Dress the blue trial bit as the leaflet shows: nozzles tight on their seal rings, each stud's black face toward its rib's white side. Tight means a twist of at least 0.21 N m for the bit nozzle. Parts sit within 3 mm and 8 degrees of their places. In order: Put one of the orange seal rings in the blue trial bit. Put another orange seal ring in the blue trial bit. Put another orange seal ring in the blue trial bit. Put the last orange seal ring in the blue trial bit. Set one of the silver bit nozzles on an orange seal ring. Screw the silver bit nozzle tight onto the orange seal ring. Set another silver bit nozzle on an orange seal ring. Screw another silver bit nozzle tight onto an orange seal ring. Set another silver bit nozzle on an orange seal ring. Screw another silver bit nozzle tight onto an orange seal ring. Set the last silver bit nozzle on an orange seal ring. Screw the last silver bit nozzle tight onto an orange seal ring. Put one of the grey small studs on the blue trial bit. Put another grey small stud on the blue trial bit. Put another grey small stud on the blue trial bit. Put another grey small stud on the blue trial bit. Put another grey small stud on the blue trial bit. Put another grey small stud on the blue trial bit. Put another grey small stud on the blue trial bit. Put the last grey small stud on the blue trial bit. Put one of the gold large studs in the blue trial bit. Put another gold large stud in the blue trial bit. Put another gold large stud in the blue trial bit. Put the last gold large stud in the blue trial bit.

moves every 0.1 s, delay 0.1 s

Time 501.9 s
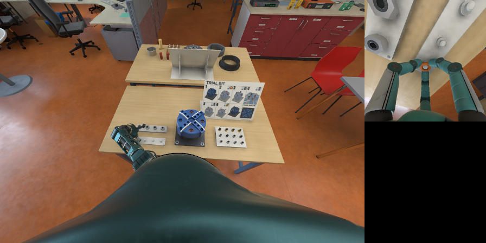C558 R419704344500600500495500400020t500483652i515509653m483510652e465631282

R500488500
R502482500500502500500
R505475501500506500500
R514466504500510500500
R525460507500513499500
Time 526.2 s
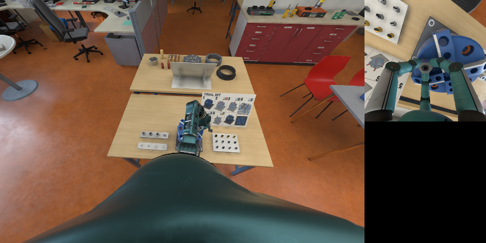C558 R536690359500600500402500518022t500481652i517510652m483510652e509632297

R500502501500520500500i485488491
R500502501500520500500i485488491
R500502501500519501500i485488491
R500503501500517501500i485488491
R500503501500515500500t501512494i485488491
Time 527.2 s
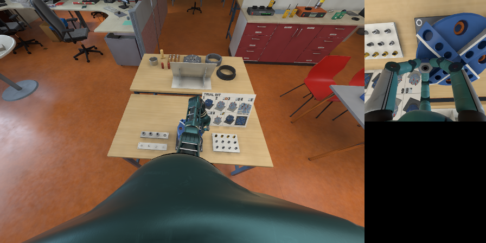C558 R536691359500600501421500561022t500481651i517510652m483510652e511626305

Ri485488491m515492492
Ri485488491m515492492
Ri485488491m515492492
Ri485488491m515492492
Ri485488491m515492492
Ri485488491m515492492
Rt501513494i485487491m515492492
Rt500507497i492493496m508496496
R500502501t500499500i499500500m501500500
R500499501i501500500m499500500
R500497502500498500500t500499500i501501500m499501500
R500495501500494500500t500498500i501501500m498501500
R500494500500489500500t500498500i502501500m498501500
R500496499500485500500t500494500i505503499m496503500
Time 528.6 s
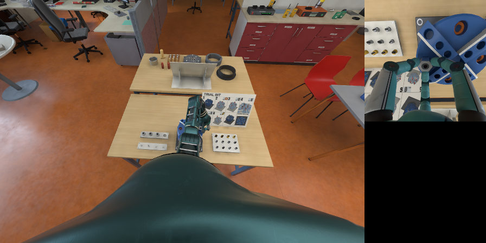C558 R536689358500600500418500557028t500477652i520511653m481511652e510626303

R500499499500482500500t500495500m496502500
R500500500500481500500i503502500
R500500500500481500500
R500500500500480500500
R500501499500480500500
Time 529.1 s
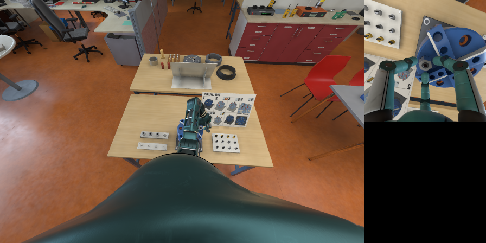C558 R536688358500600500403500524038t500472652i524514652m477514652e509631297

R500500500500481500500
R500500500500481500500m499500500
R500500500500481500500
R500500499500481500500
R500499499501480500500
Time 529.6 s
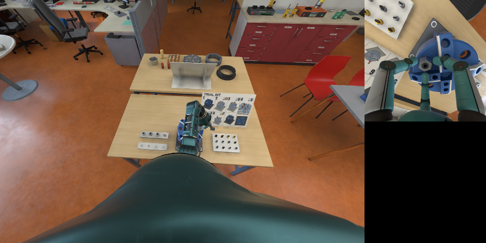C558 R536688358500600499400500493039t500472652i524514653m476514652e508634293

R500500499501480500500
R500500500501481500500
R500500500500481500500
R500501500500481500500
R500501500500480500500
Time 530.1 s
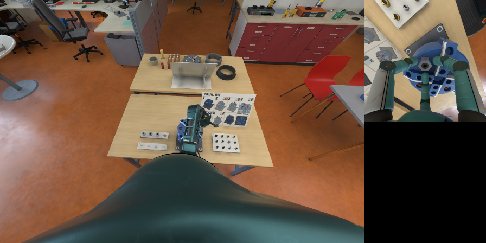C558 R536688358500600500410500456039t500472652i524514653m476514652e508638286

R500500500500480500500
R500500500500481500500
R500500500501481500500
R500500500501481500500
R500501500500480500500
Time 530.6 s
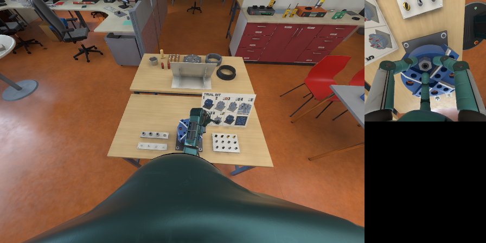C558 R536689358500600500430500428039t500472652i524514653m476514652e509640282

R500501501500480500500
R500502500500483500500
R501503499500488500500
R501504499500492501500
R500503500500495501500
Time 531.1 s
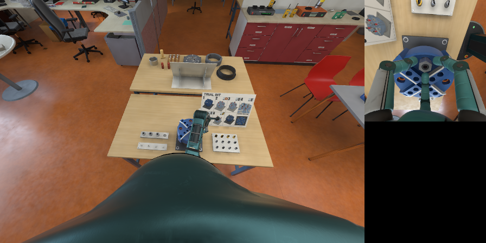C558 R536690358500600500451500413039t500472652i524514653m476514652e510641280

R500502500500497500500
hold
hold
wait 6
Rt500504500i496497500m504498500
hold
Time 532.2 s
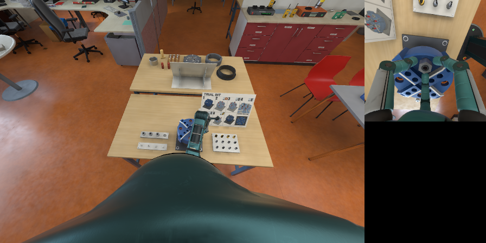C558 R536690358500600500454500411037t500473652i523513653m477514652e510641279

Rt500504500i495497500m504498500
Rt500504500i495497500m504498500
Rt500504500i495497500m504498500
Rt500499500i499499499m501499499
Rt500505498i492496496m508496496
Rt500511495i485492492m515492492
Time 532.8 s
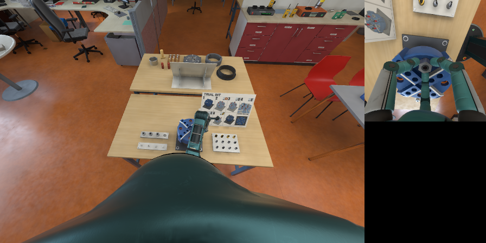C558 R536690358500600500454500411028t500477652i518511653m480511652e510641280

Rt500513495i484491491m516491492
Ri484491491
R500499500t500511495
Ri484491491m516491492
Rt500512495
Ri483490491
Rt500512494m517490491
Ri482490490
Rt500513494
R500498500
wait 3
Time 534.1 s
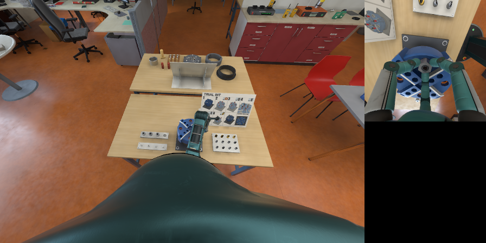C558 R536690358500600500454500411024t500479651i517510652m482511652e510641279

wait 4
R500498500500503500500
R500497499500508500500
R500497500500513500500
R500497500501517500500
R500497500501518500500
R500498500500518500500
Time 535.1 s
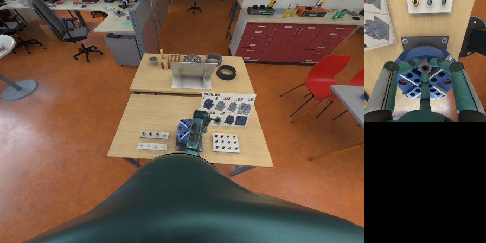C558 R536690358500600500437500422024t500479652i517510652m482511652e509640280

R500498500500518500500
R500497500500519500500
R499497500500519499500
R499498500500519499500
R499498500500518500500
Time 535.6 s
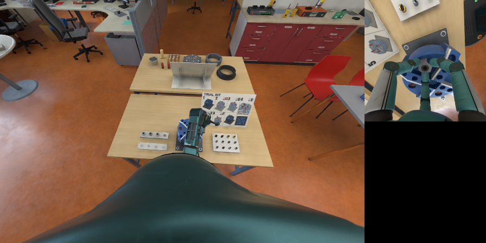C558 R536690358500600500417500444024t500479652i517510652m482511652e508639283

R500498500500518500500
R500498500500518500500
R500498500500519500500
R500499500500519500500
R500499500499518500500
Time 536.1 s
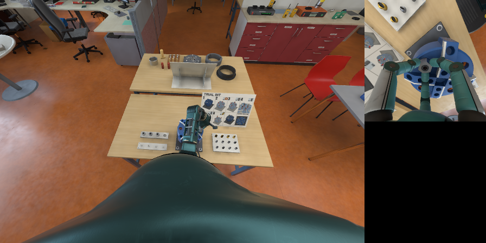C558 R536690358500600501403500477024t500479651i517510652m482511652e508636289

R500499500499518500500
R500499500500518500500
R500499500500519500500
R500499500500519500500
R500499500500518500500
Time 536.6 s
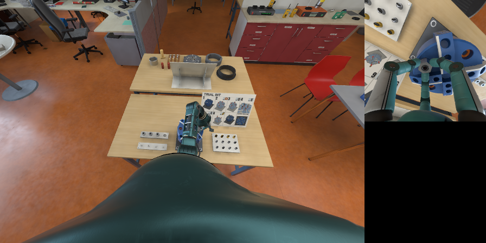C558 R536690358500600500400500509024t500479651i517510652m482511652e508633295

R500499500500518500500
R500499500500518500500
R501499500499519501500
R501499500499519501500
R501499500500518500500
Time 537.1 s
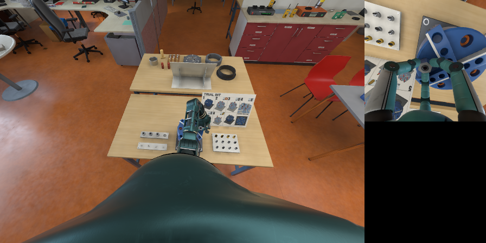C558 R536690358500600500407500537024t500479651i517510652m482511652e509630299

R501499500500515500500
R501499500500512500500
R501499500500509500500
R501499500500506500500
hold
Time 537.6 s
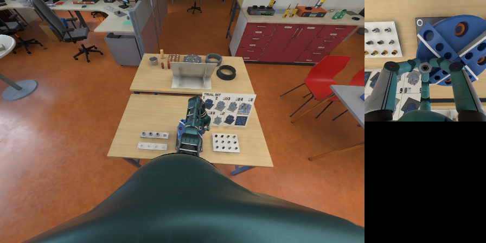C558 R536690358500600500419500559024t500480651i517510652m482511652e511626303

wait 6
R501498500t500510495i486492492m514492493
R501497500t500504499i494497498m505497498
R500494500500497500500t500499500i501500500m499500500
R500493499500493500500t500499500
R500494499500487501500t500498500i501500499m498501500
